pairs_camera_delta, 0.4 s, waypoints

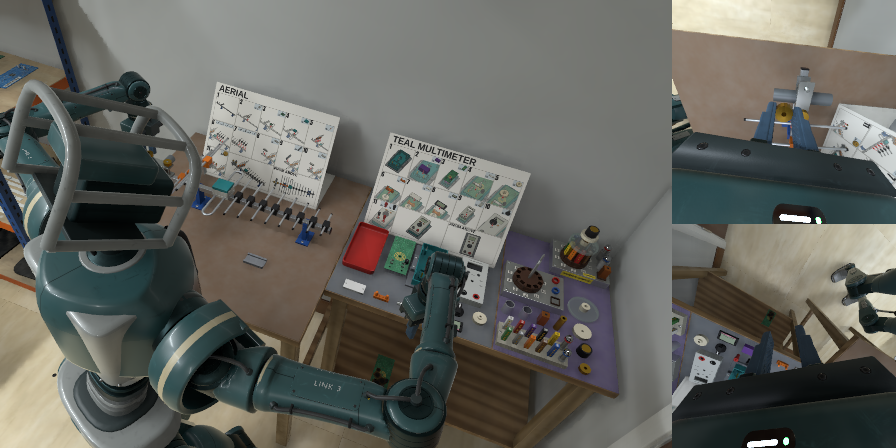R 182 232 1034, -11 70 71, -91 22 -36, 32. L -542 -208 1362, -11 71 70, 45 -59 67, 22. Base. Camera 1056, 11 -70 -71

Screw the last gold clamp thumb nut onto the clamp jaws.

R: position x=+0 y=+0 z=+0 | L: position x=-9 y=-13 z=+43 rotation rx=+1.4 ry=-5.2 rz=-5.0 grip=-6
